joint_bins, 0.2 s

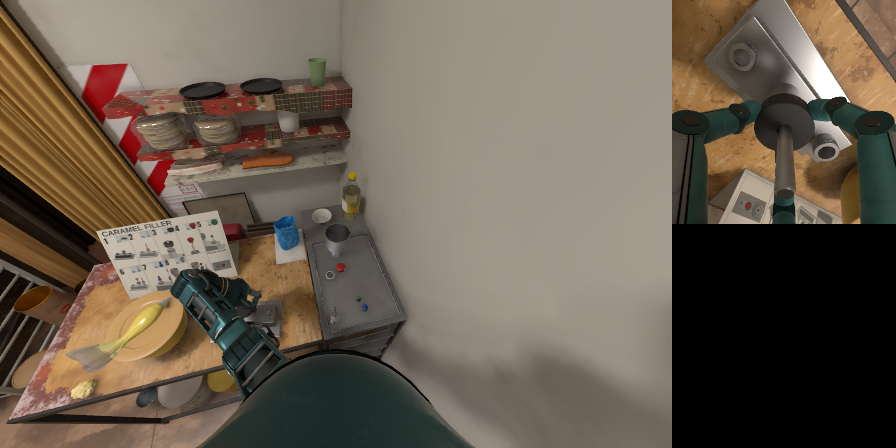R joints -52 34 60 -38 -110 -72, 410 317 965, 0 0 -100, -43 90 0, 46, tips 0 -32 152, 28 16 152, -26 15 152. Torso joints 840. Base. Head 0 48. Camera 110 0 1733, 67 0 -74, 0 -100 0

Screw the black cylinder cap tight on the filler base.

127 125 133 126 131 121 54 128 117 133 143 136 136 116 136 135 128 128 128 128 128 128
